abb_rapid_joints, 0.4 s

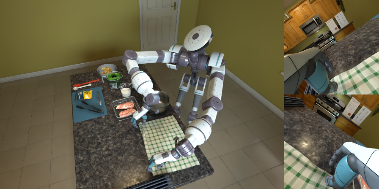R joints 140 37 -118 100 67 -84 112, 820 -213 37, 0 0 -100, 68 -73 0, 35, tips 22 30 153, 30 86 155, 6 86 154. L joints 110 10 -59 28 97 -49 -47, 1098 39 39, 23 -24 -94, -64 70 -33, 35, tips 21 -30 153, 30 -86 154, 6 -86 154. Torso joints 383. Camera 1636 254 1156, -67 -36 -65, -45 89 -3
T_ROB_R: MoveAbsJ [140.5,37.2,-118.2,99.8,67.2,-83.9,111.7], vmax, fine, tool0;
T_ROB_R: g_MoveTo 35.4;
T_ROB_R: Set_thumb [21.8,30.2,153.1];
T_ROB_R: Set_index [29.8,86.0,154.7];
T_ROB_R: Set_middle [5.5,86.0,154.4];
T_ROB_L: MoveAbsJ [110.4,10.0,-59.0,27.8,96.9,-48.9,-47.1], vmax, fine, tool0;
T_ROB_L: g_MoveTo 35.4;
T_ROB_L: Set_thumb [21.3,-30.2,153.1];
T_ROB_L: Set_index [30.0,-85.8,154.4];
T_ROB_L: Set_middle [5.5,-86.1,154.4];
Set_torso [383.1];

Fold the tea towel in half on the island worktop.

T_ROB_R: MoveAbsJ [142.8,38.3,-117.4,95.6,68.5,-80.6,101.7], vmax, fine, tool0;
T_ROB_R: g_MoveTo 38.3;
T_ROB_R: Set_thumb [21.8,27.3,153.1];
T_ROB_R: Set_index [29.8,88.0,154.7];
T_ROB_R: Set_middle [5.5,88.5,154.4];
T_ROB_L: MoveAbsJ [110.7,12.7,-61.7,37.7,92.0,-41.9,-33.3], vmax, fine, tool0;
T_ROB_L: g_MoveTo 38.7;
T_ROB_L: Set_thumb [21.3,-27.2,153.1];
T_ROB_L: Set_index [30.0,-88.3,154.3];
T_ROB_L: Set_middle [5.5,-88.6,154.4];
